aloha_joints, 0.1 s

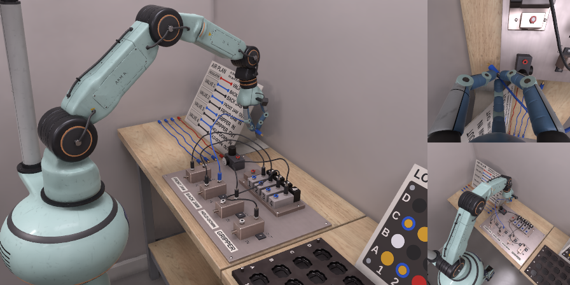R joints -3 42 74 -7 54 -136, 633 6 153, 11 -8 -99, -78 61 -14, 8, tips 0 -14 146, 9 5 147, -10 5 147. Torso joints 318. Camera -279 -1015 755, 53 73 -44, 81 -59 -2
[-0.044, 0.724, 1.298, -0.114, 0.938, -2.371, 0.05, 0.000, -0.014, 0.146, 0.009, 0.005, 0.147, -0.010, 0.005, 0.147, 0.318]

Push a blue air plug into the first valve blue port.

[-0.034, 0.713, 1.275, -0.109, 0.994, -2.271, 0.05, 0.000, -0.013, 0.146, 0.009, 0.005, 0.146, -0.009, 0.005, 0.147, 0.318]
